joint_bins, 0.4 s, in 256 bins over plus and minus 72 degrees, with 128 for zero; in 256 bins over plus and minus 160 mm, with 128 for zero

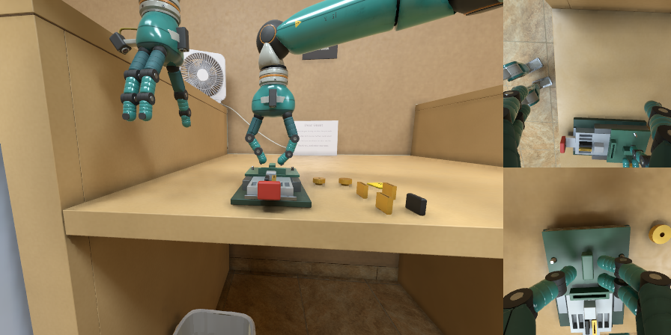R joints 125 64 -91 82 -73 86 -21, 590 -211 923, 0 0 -100, -43 -90 0, 23, tips 0 -21 146, 12 20 147, -12 19 147. L joints 149 34 -112 67 -47 81 27, 561 -4 1001, 0 0 -100, 90 -43 0, 126, tips 0 75 145, 12 -74 147, -12 -74 147. Torso joints 380. Head -18 8. Camera 183 -29 963, 94 -31 -14, -31 -95 0

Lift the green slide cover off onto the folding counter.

127 128 128 129 127 126 128 43 128 129 128 128 127 128 128 128 128 128 128 128 128 128 128 128 255 128 128 128 128 128 128 128 128 128 128 128 128
